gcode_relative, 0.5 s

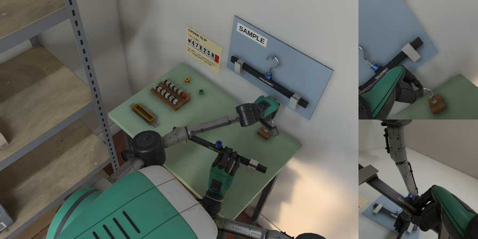R 507 -13 161, 100 4 3, -3 6 100, 18, tips 14 21 124, 20 55 126, 4 55 126, -13 54 122, -28 49 109. L 760 -83 106, 33 -9 -94, -90 26 -34, 0, tips 15 -40 124, 19 -53 126, 7 -44 67, -10 -40 60, -21 -39 54. Base. Camera -115 -176 1144, 54 29 -79, 48 -88 0

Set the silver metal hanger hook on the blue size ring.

T1 G91 G1 X0.0 Y0.0 Z0.0 A0.0 B0.0 C0.0 S3.5
T2 G91 G1 X-2.0 Y0.8 Z16.3 A0.0 B0.0 C0.0 S0.5
T2 M100 (thumb) 1.4 -0.2 -0.3
T2 M100 (middle) 0.0 -1.1 -3.9
T2 M100 (ring) -0.8 -1.7 -3.4
T2 M100 (little) -0.5 -1.3 -2.2
